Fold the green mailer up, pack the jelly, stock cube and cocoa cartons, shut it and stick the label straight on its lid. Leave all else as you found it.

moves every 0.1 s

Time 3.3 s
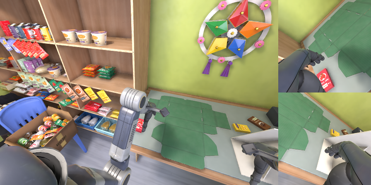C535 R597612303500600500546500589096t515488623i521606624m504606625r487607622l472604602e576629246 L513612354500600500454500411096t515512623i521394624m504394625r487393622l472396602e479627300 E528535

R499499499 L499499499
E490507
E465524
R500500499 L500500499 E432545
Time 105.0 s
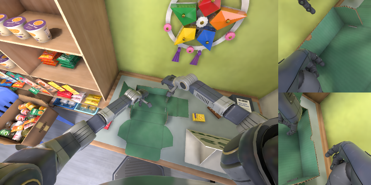C557 R549670370516598512439500579055t515499624i515595625m506544574r490540566l478539560e602604282 L509693359501600501448501415049t515497624i515410626m506456574r490460566l479461559e444621280 E494557

R500500500500499500500 L497515492499498501500 B502505497
R502500499 L498515491 B503506496
R504500500500499500500 L499515492t503503500 B503508495
R503500500500499500500 L500515492500498500500 B503509494
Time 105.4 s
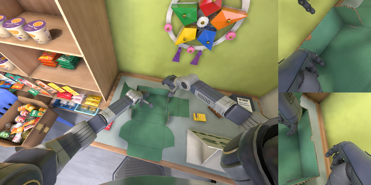C557 R551670370515598512438500578055t515499624i515595625m506544574r490540566l478539560e603604282 L511693358501600501449501414049t515498624i515410626m506456574r490460566l479461559e446621280 E494557

R503500499 L500515491 B503510494
R503499499500499500500 L500515491499498501500 B503511494
R503499500500498500500 L501515490t503501501 B504512493
R504500500 L501515490500498501500 B505512492
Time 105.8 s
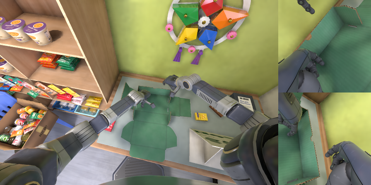C557 R553670370515598513436500577055t515499624i515595625m506544574r490540566l478539560e605603282 L513693357501600500451500413049t515496624i515408625m506456574r490460566l479461559e447621280 E494557

R505500500500498500500 L501515491500497501500i501500500 B505513492
R505500500 L502515491500497500500 B505514491
R505500499500498500500e505494501 L502515490i501500500 B505515491
R505500499 L502515490500498500500 B505515491
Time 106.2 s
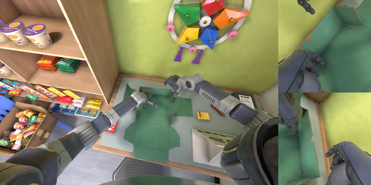C557 R555670370515598513434500575055t515499624i515595625m506544574r490540566l478539560e607601281 L516693356501600500453500412050t516497625i515408625m506456574r490460566l479461559e449621280 E494557

R506499499500498499500 L502515490500497501500 B505515491
R506499499500498500500 L502515490501497501500t502502500 B505515490
R506500500500498500500 L503515490501497500500i500502500 B505515490
R506500500500498500500 L503515490500497500500 B505516490
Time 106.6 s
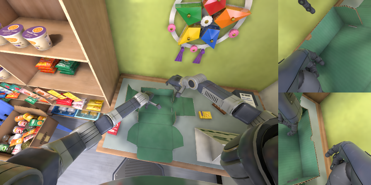C557 R558670370515598514432500573055t515499624i515595625m506544574r490540566l478539560e608599281 L519693355501600500456500410049t515496624i515408625m506456574r490460566l479461559e451621280 E494557

R505500500500498500500 L503515490e504500499 B506516491
R505500500500498500500 L502515490501498501500 B506516491
R505500500500498500500 L501515491501497501500t503503500i500503501 B505515491
R505500499 L501515491i500503501 B505515491
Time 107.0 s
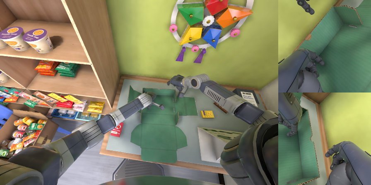C557 R561670370514598514430500571055t515499624i515595625m506544574r490540566l478539560e609598280 L523693353501600500458500409050t515497624i515408625m506456574r490460566l479461559e454620280 E494557

R505499499500498500500 L501515491500497501500 B505514491
R505499500 L501515491500497501500 B505514491
R505500500500499500500 L500515491500497501500i500504501 B504513492
R504500500500498500500 L500515491500497501500 B504513492
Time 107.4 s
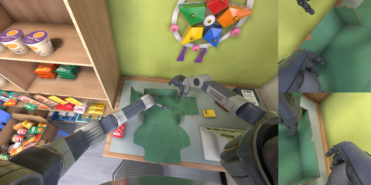C557 R563670370514598514428500570055t515499624i515595625m506544574r490540566l478539560e609597280 L526693353501600500460500408049t515496624i515408626m506456574r490460566l479461559e455620281 E494557

R504500500 L500515491 B504512493
R504500500500499500500 L499515492500498501500i500504500 B504511493
R503499500500499500500 L498515492500497501500i501505500 B504510494
R503499500 L498515492 B503509494
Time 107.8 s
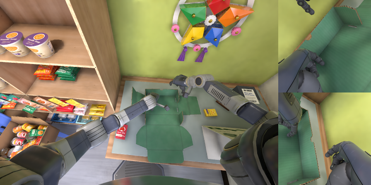C557 R565670370514598515427500568055t515499624i515595625m506544574r490540566l478539560e610597279 L528693352501600500462500407049t515497624i515408625m506456574r490460566l479461559e458620281 E494557

R503500500500499500500 L497515492i500505500 B503507495
R502500499 L497515492500498501500 B502506496
R502500499500499500500 L497515492i500505500 B502506497
R501499500 L496515492 B501505497
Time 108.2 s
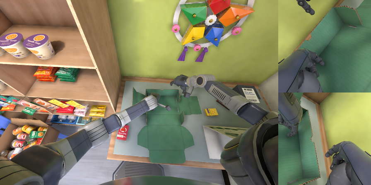C557 R566670370513598515426500567055t515499624i515595625m506544574r490540566l478539560e610597279 L529693352501600500463500407049t515497624i515409625m506456574r490460566l479461559e458619282 E494557

R500499500 B501503498
L494515492
hold
hold
